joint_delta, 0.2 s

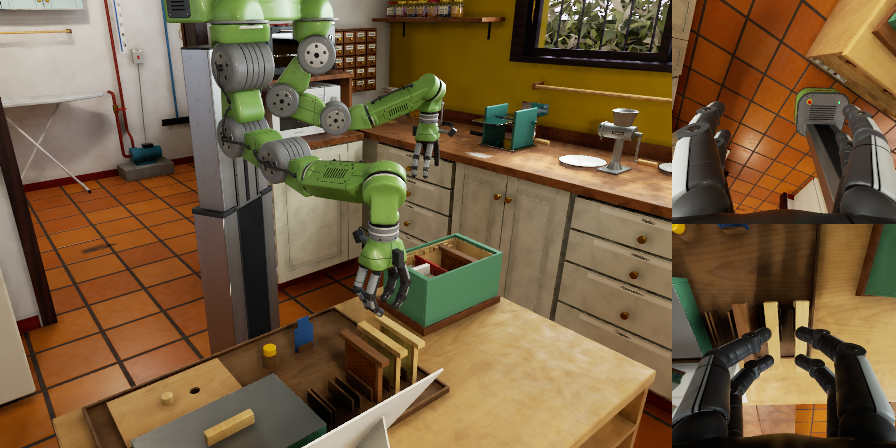R joints 24 -7 74 31 42 -122 -42, 499 -385 177, 0 0 -100, 50 87 0, 26, tips 18 -21 147, 18 21 146, -18 21 146, -18 -21 146. L joints 27 -39 96 55 59 -147 123, 395 354 256, 0 0 -100, 0 -100 0, 126, tips 18 74 147, 18 -74 147, -18 -74 147, -18 74 147. Torso joints 832. Base. Camera 787 -1255 725, -38 85 -38, 92 40 -1

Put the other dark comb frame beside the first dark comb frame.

R542529472495492508453499t500500500i500500500m500500500r500501500 B500500500
